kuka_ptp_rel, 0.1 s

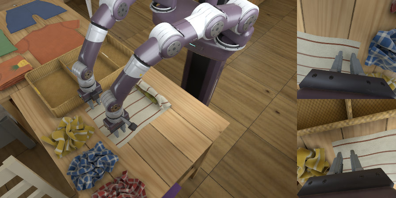R joints -6 69 23 46 0 42 -83, 574 -133 48, 0 0 -100, -100 1 0, 26. L joints -13 81 2 52 0 44 -77, 581 65 47, 0 0 -100, 100 -1 0, 26. Torso joints 807. Base. Camera 778 462 831, -42 -44 -79, -72 69 -1

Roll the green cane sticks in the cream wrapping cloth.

R: PTP_REL {A1 0.02, A2 0.72, A3 -0.47, A4 -0.64, A5 0.02, A6 0.50, A7 -0.04}
L: PTP_REL {A1 0.05, A2 0.72, A3 -0.36, A4 -0.86, A5 0.04, A6 0.60, A7 -0.07}
SET_base({forward 4.8, left 0.0, turn_left 0.00})
